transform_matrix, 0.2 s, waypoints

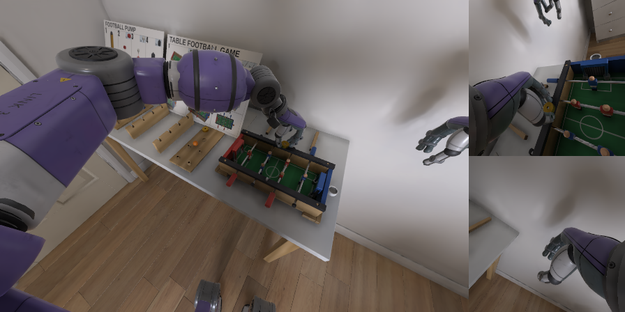R 541 -393 930, 0 0 -100, 96 -27 0, 34, tips 15 22 124, 23 72 126, 6 72 126, -10 40 66. L 559 -57 862, 0 0 -100, -47 88 0, 21, tips 15 -28 124, 24 -64 125, 6 -64 125, -10 -42 57. Base. Head 14 52. Camera 179 19 1236, 60 15 -78, 25 -97 0
right matrix: 0.271 0.963 -0.003 0.541 0.963 -0.271 0.001 -0.393 0.000 -0.003 -1.000 0.930; gripper: 0.034; thumb: 0.015 0.022 0.124; index: 0.023 0.072 0.126; middle: 0.006 0.072 0.126; ring: -0.010 0.040 0.066
left matrix: -0.884 -0.467 0.003 0.559 -0.467 0.884 0.001 -0.057 -0.003 -0.001 -1.000 0.862; gripper: 0.021; thumb: 0.015 -0.028 0.124; index: 0.024 -0.064 0.125; middle: 0.006 -0.064 0.125; ring: -0.010 -0.042 0.057
base: 0.000 0.000 0.000
head: 0.248 0.901

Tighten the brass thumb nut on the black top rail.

right thumb: 0.015 0.023 0.124; index: 0.023 0.071 0.125; middle: 0.006 0.072 0.125
left matrix: -0.733 -0.680 0.000 0.558 -0.680 0.733 0.010 -0.057 -0.006 0.007 -1.000 0.861; gripper: 0.024; index: 0.024 -0.067 0.125; middle: 0.006 -0.067 0.125; ring: -0.010 -0.041 0.057
